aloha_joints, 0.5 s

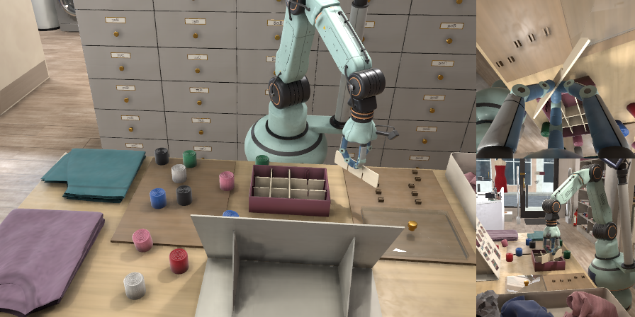R joints -30 4 112 -4 55 81, 336 205 137, -3 3 -100, 65 -75 -4, 1, tips 0 -10 146, 6 5 144, -6 5 145. Torso joints 180. Base. Camera 1454 -8 822, -85 -10 -52, -11 99 -1
[-0.526, 0.075, 1.955, -0.065, 0.958, 1.413, 0.00, 0.000, -0.010, 0.146, 0.006, 0.005, 0.144, -0.006, 0.005, 0.145, 0.180, 0.000, 0.000, 0.000]

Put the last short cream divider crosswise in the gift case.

[-0.396, 0.005, 2.045, -0.027, 0.917, 1.599, 0.00, 0.000, -0.001, 0.141, -0.003, -0.002, 0.138, 0.003, -0.002, 0.139, 0.180, 0.000, 0.000, 0.000]
